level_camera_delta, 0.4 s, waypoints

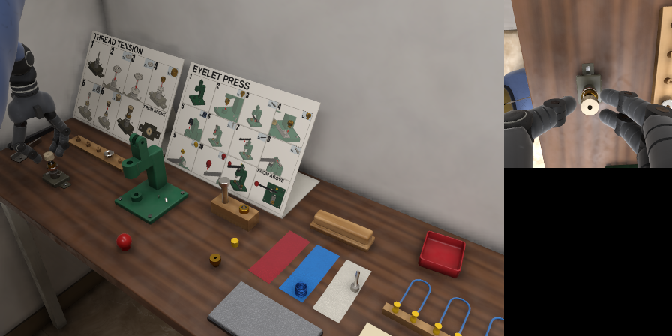R -555 665 999, 0 100 0, 69 0 72, 31, tips 0 -27 176, 15 25 178, -15 27 178. Base. Camera 763, 0 58 81, 100 0 0

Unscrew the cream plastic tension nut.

R499500502500550500499t500500500i500500501m500499500 B500500500
